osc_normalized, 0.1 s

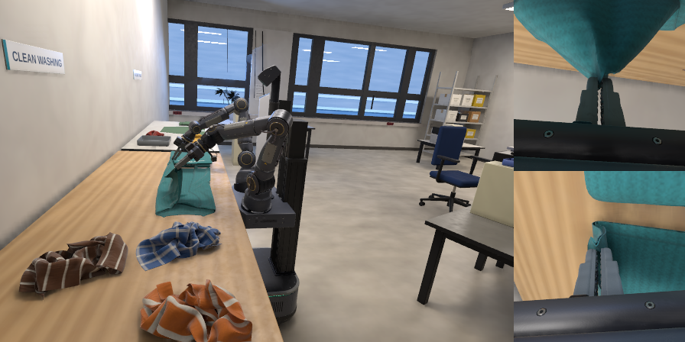R 496 -275 878, 54 0 -84, -84 0 -54, 3. L 448 215 962, 75 16 -64, -20 98 0, 3. Base. Camera 376 1491 1318, -21 -94 -28, -98 20 7

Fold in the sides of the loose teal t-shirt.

[0.001, 0.004, 0.001, 0.000, 0.000, 0.000, 0.89, 0.000, 0.000, 0.000, 0.000, 0.000, 0.000, 1.00, 0.000, 0.000, 0.000]
